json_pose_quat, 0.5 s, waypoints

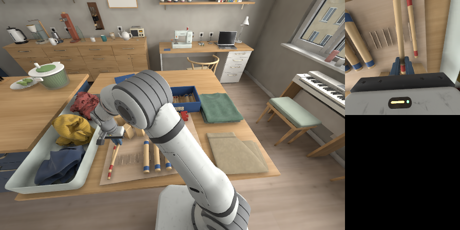R 360 475 937, 0 -1 -100, -7 100 -1, 13. Base. Head 3 46. Camera 4 154 1542, 70 3 -72, 5 -100 0
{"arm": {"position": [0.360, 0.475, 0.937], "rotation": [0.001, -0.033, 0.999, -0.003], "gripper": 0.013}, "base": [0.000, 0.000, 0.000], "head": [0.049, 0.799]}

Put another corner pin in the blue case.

{"arm": {"position": [0.432, 0.422, 1.000], "rotation": [-0.009, 0.280, 0.960, -0.008], "gripper": 0.000}, "head": [0.048, 0.799]}
